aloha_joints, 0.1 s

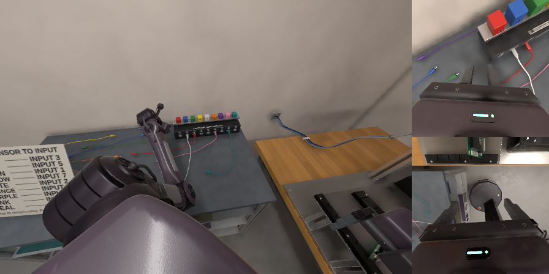R joints 147 46 -115 137 -74 39 -148, 325 -158 1118, 0 0 -100, -56 -83 0, 110. L joints 22 1 65 104 5 -88 -55, 397 626 922, 47 27 -84, 33 -94 -12, 30. Torso joints 750. Base. Head 42 45. Camera 114 55 1463, 52 47 -71, 67 -74 0
[0.384, 0.016, 1.129, 1.820, 0.084, -1.531, -0.959, 0.27, 2.573, 0.797, -2.015, 2.384, -1.294, 0.680, -2.592, 1.00, 0.750, 0.000, 0.000, 0.000, 0.734, 0.787]

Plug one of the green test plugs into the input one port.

[0.462, 0.059, 1.245, 1.766, -0.013, -1.596, -1.111, 0.27, 2.573, 0.797, -2.014, 2.384, -1.294, 0.681, -2.591, 1.00, 0.750, 0.000, 0.000, 0.000, 0.734, 0.787]
